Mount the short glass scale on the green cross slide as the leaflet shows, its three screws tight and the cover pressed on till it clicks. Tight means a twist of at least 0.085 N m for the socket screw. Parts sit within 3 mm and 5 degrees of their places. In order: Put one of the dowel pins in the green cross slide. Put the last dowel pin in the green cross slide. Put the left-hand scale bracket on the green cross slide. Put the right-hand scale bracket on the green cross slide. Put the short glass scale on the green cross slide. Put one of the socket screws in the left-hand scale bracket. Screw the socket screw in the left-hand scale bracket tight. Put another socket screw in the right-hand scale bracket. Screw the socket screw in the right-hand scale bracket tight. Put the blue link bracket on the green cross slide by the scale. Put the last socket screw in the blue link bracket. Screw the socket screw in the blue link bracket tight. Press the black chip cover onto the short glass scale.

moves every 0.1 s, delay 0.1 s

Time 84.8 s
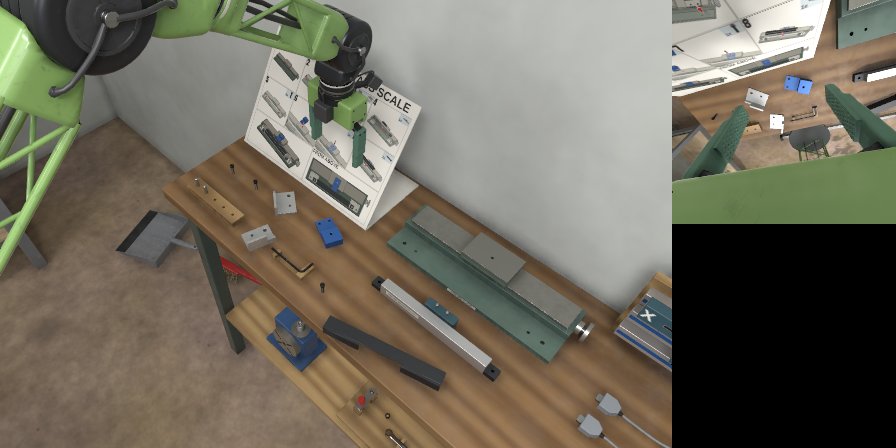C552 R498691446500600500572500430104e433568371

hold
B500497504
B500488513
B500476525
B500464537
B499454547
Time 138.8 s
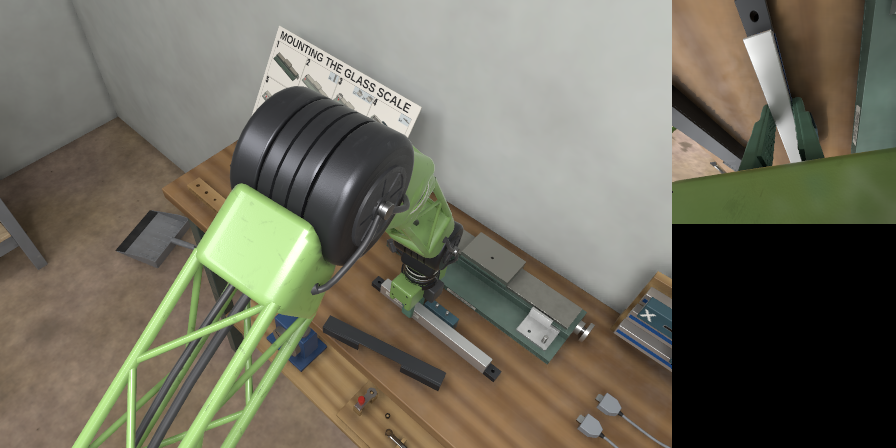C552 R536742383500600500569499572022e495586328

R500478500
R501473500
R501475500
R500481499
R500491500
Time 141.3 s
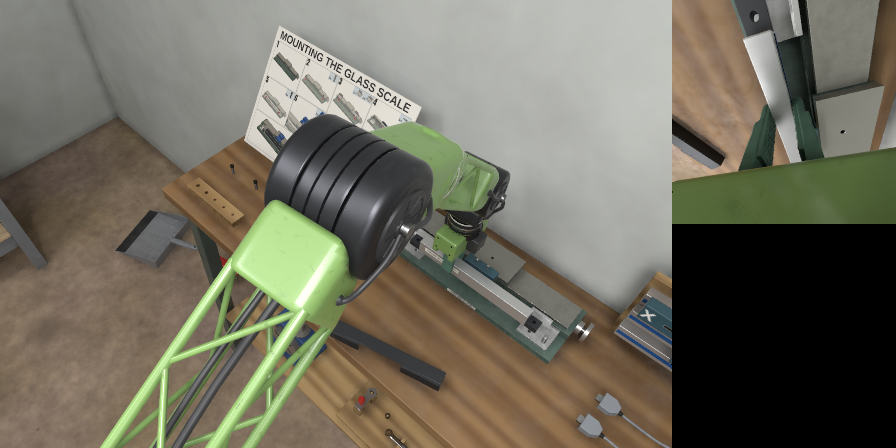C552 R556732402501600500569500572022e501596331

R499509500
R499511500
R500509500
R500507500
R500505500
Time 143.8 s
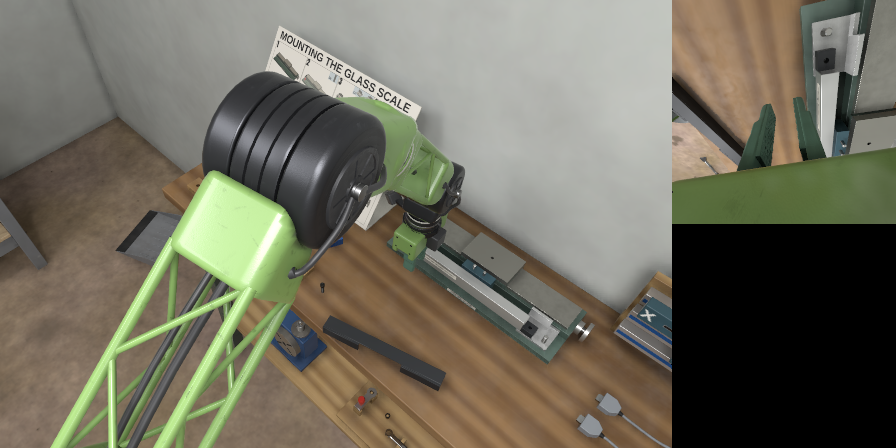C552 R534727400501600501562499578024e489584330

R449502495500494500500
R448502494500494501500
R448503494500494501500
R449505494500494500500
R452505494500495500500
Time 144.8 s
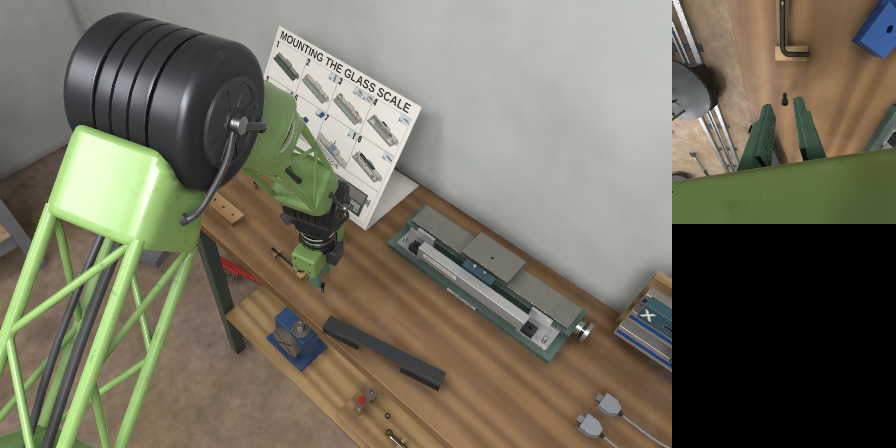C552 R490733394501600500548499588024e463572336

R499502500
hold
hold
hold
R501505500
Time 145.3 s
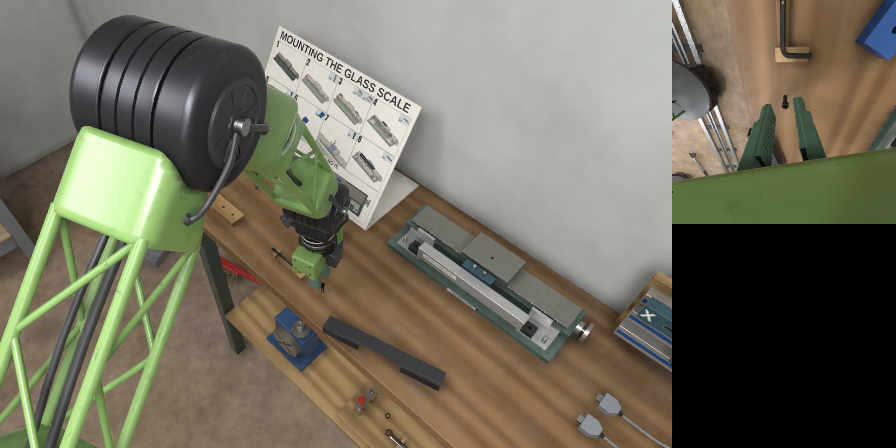C552 R489734394501600500548499588024e464573336

R501510500
R501512500
R500510499
R500508500
R500506500
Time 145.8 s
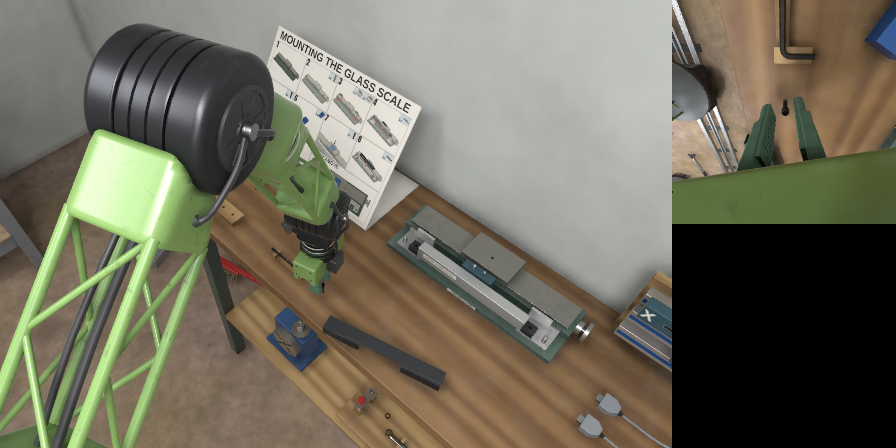C552 R490739394501600500548499588024e465577339

hold
hold
R500500500500500500475
hold
hold
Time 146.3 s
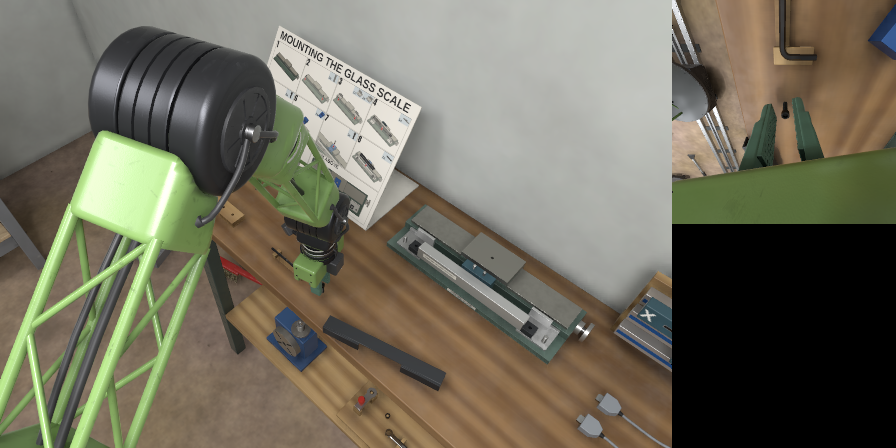C552 R490740394501600500548499588017e465578339

hold
hold
hold
R500499500
R500493500
R500487501
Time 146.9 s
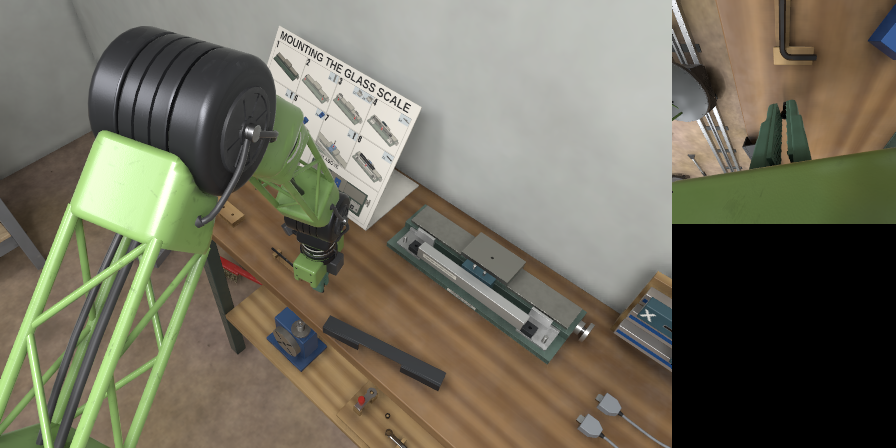C552 R490739394501600500548499588008e465578339

R500479500
R501475500
R500477500
R500483501
R500491500
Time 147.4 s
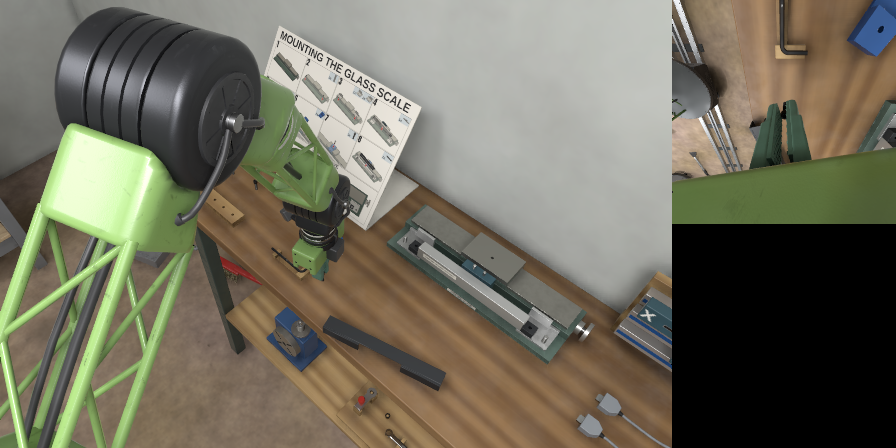C552 R490728394501600501548499588008e463570334

R500497500
hold
hold
R507499503
R515498507
R526498512500501500500
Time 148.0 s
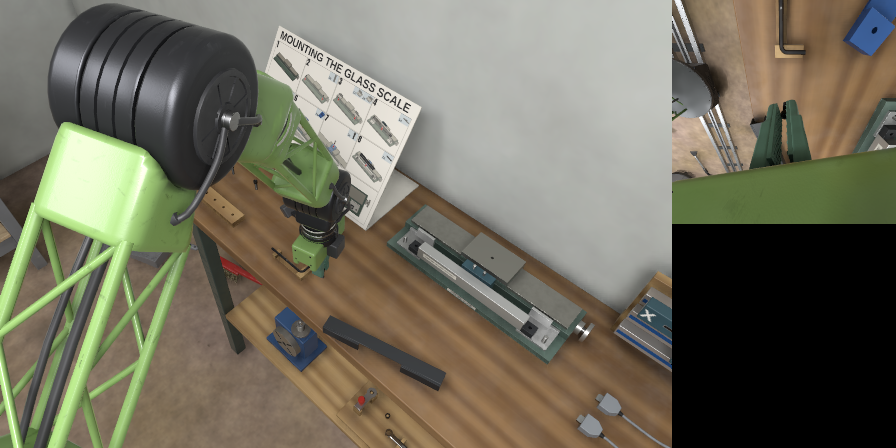C552 R491726395501600500548499588008e463569333

R535498517
R542499520500501500500
R546498521500502500500
R546498521
R546499521501501500500
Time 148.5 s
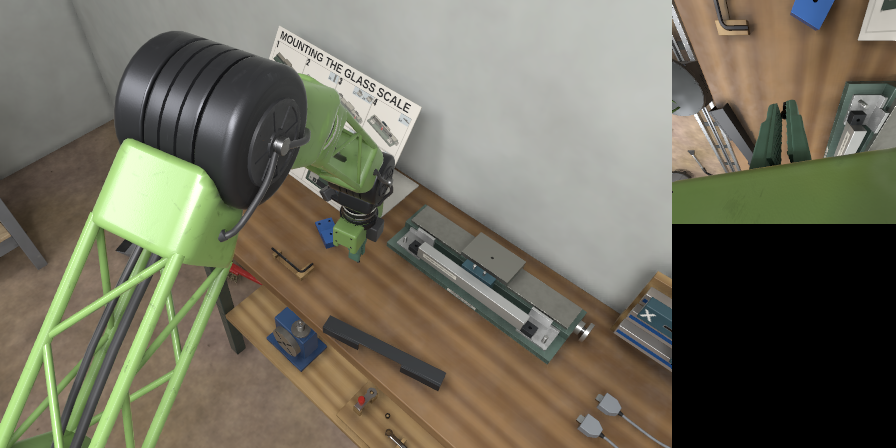C552 R510725404500600500550500587008e474577335

R545499521501502500500
R545499521
R540501518500501499500
R532503514
R518506508
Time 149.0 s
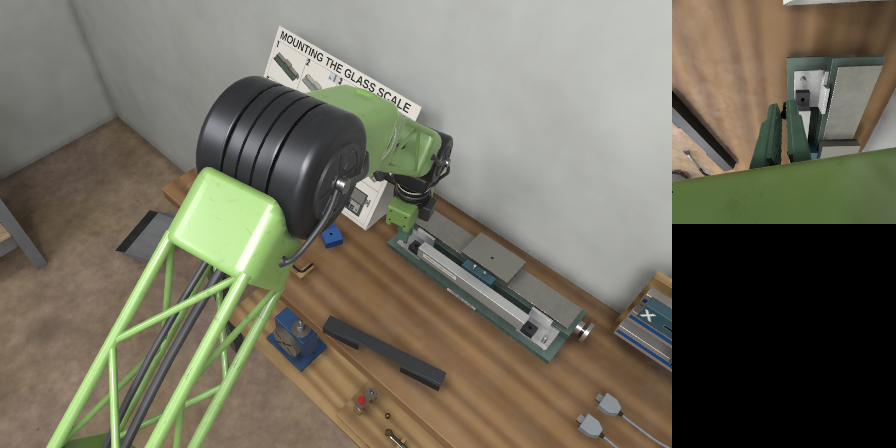C552 R535725415500600500552500586008e486591338

R506509503
R501507501
R500503501
R500502500
hold
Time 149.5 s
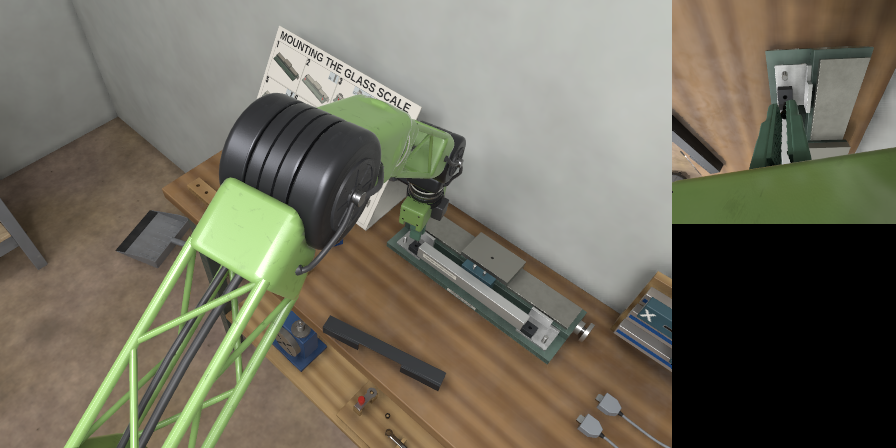C552 R540728418500600500552500585008e489596339

hold
hold
R499503501
R499507501
R499508501
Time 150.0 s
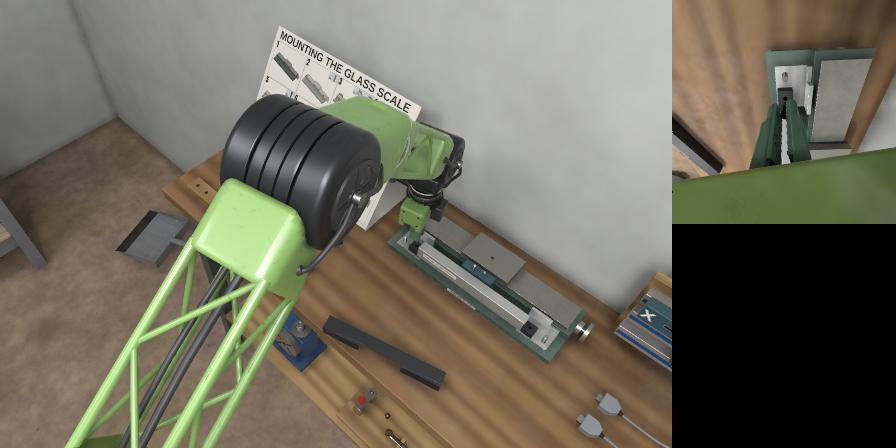C552 R539729418500600500552500585008e489596339

R500507501
R500506500
R500506500
hold
R500501500
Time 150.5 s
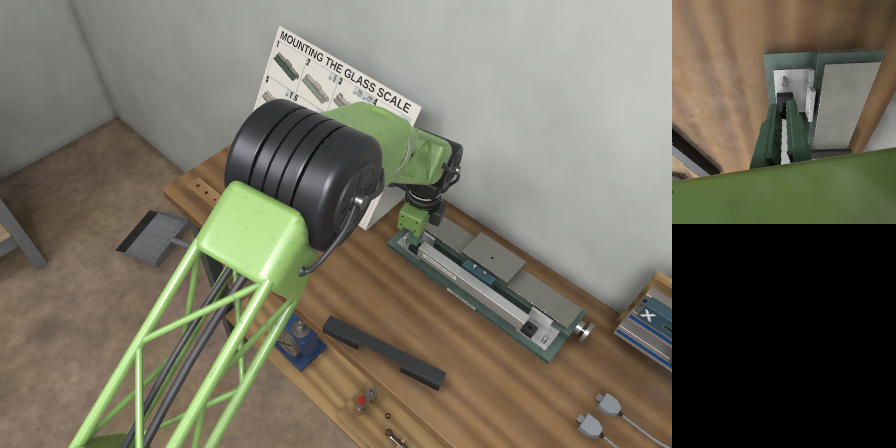C552 R539733418500600500552500585008e490599340

hold
hold
R501504500
R502507500
R501508500
R500506500500501500500
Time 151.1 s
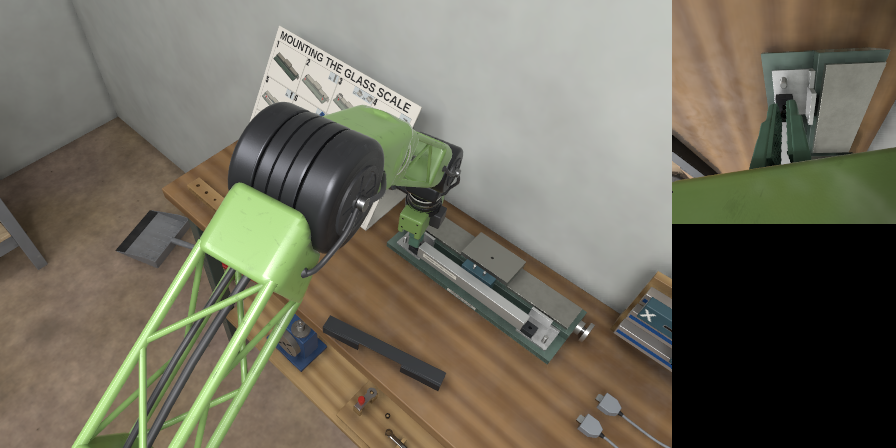C552 R540735418500600500552500585008e490600341

R500506500500502500500
R500506500500504500500
R500504500500513500500
R500503500500523500500
R500502500500526500500
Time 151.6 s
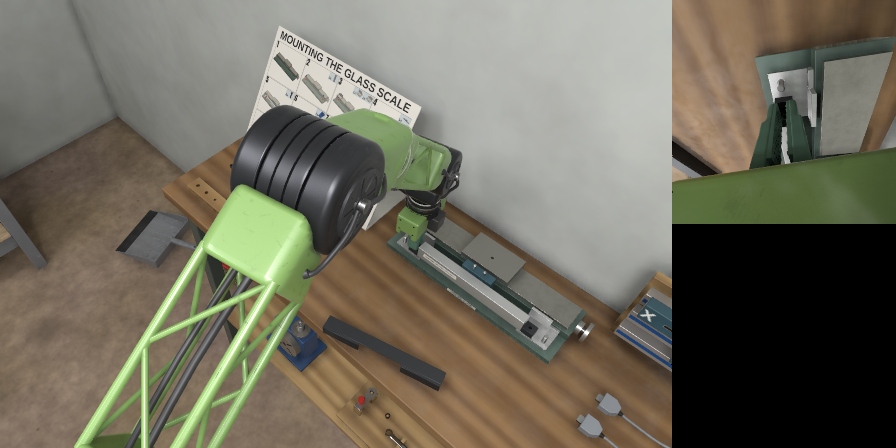C552 R540736418500600500564500577008e491602342

R500501500500523500500
R500498500500514500500
R500495500
hold
hold
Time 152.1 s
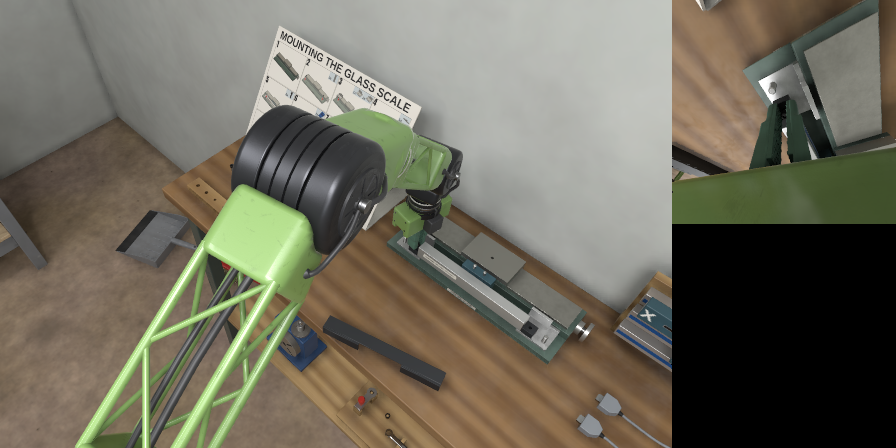C552 R540736418500600500582500557008e491602341

R500494500500500500514
R500494500500500500510
hold
hold
R499499500500500500511
R497490501500501500500
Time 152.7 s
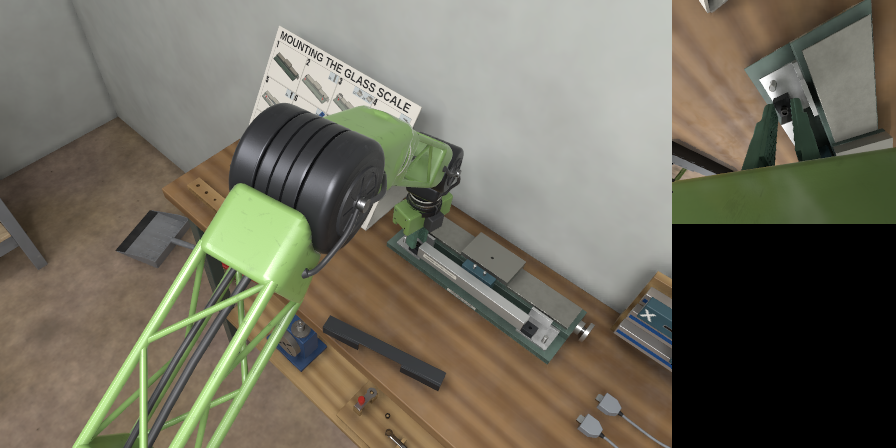C552 R540735418501600500582499557019e491601341

R496487503500509500500
R495493503500523500500
R495499503500533500500
R494500503500537500500
R494501503500537501500
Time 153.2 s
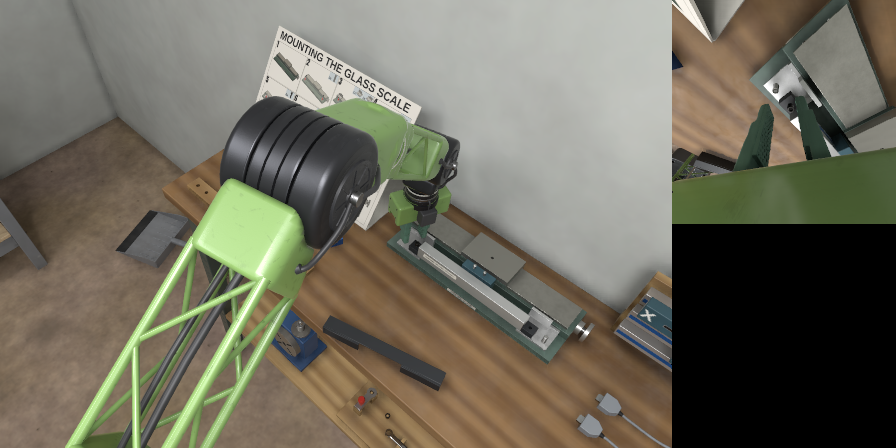C552 R538731420501600500597499522030e488598341

R494501503500537501500
R494501503500537500500
R494501504500536500500
R494502503500535500500
R495504502500533500500
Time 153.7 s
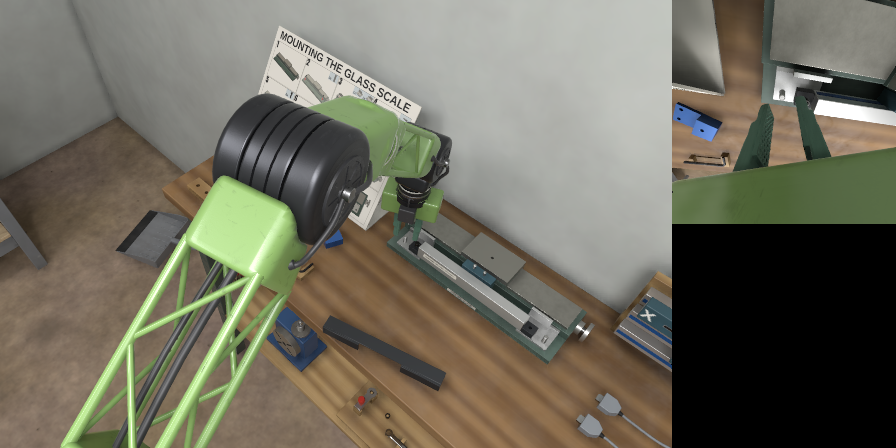C552 R535731421500600500592500460030e487598342

R496507502500524500500
R498511502500511500500
R501511499
R505505494
R508500495
